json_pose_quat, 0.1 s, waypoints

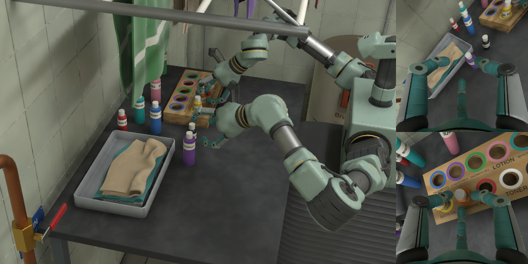R 564 -57 74, 62 -2 -78, -63 -61 -48, 35, tips 0 -29 146, 24 14 146, -19 9 144. L 492 265 170, 74 -36 -57, -43 -90 0, 54, tips 0 35 147, 30 -17 146, -30 -18 147. Base. Camera 225 1485 1027, 19 -80 -57, -97 -25 3
{"right": {"position": [0.564, -0.057, 0.074], "rotation": [0.137, -0.846, 0.418, -0.300], "gripper": 0.035, "thumb": [0.000, -0.029, 0.146], "index": [0.024, 0.014, 0.146], "middle": [-0.019, 0.009, 0.144]}, "left": {"position": [0.492, 0.265, 0.170], "rotation": [0.103, 0.864, -0.198, 0.451], "gripper": 0.054, "thumb": [0.000, 0.035, 0.147], "index": [0.030, -0.017, 0.146], "middle": [-0.030, -0.018, 0.147]}, "base": [0.000, 0.000, 0.000]}

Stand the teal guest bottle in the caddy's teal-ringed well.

{"right": {"position": [0.559, -0.057, 0.081], "gripper": 0.046, "thumb": [0.000, -0.031, 0.147], "index": [0.027, 0.016, 0.147], "middle": [-0.027, 0.015, 0.146]}, "left": {"gripper": 0.053, "thumb": [0.000, 0.034, 0.147], "index": [0.030, -0.018, 0.147]}}
